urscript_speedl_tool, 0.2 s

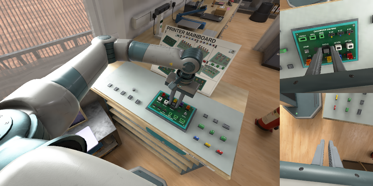R 431 337 31, 0 100 0, 58 0 81, 13. L 172 515 350, -1 100 0, -81 -1 59, 26. Base. Camera 1424, 0 78 63, 100 0 0

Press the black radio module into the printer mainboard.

speedl(in_tool([0.002, -0.001, -0.001, 0.00, 0.00, 0.00]), a=5) # right
rq_move(229) # right
speedl(in_tool([-0.002, 0.002, 0.010, 0.02, 0.02, -0.01]), a=5) # left
rq_move(255) # left
set_base([0.000, 0.000, 0.00])
